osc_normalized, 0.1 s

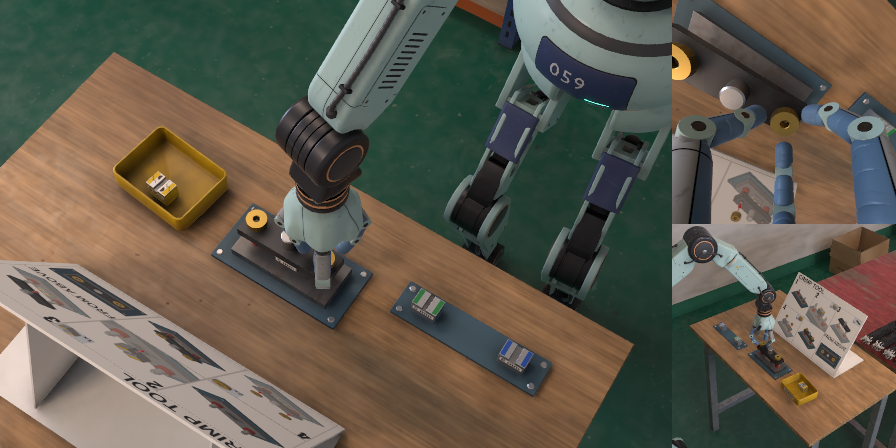R 508 -144 86, 0 0 -100, -5 100 0, 38, tips 0 -27 146, 23 14 147, -23 13 146. Base. Camera 996 180 1191, -42 -26 -87, -54 84 1

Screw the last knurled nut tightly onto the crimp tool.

[-0.006, 0.003, 0.000, 0.001, 0.000, 0.362, 0.46, 0.000, 0.000, 0.000, 0.000, 0.000, 0.000, 0.000, 0.000, 0.000, 0.000, 0.000, 0.000]
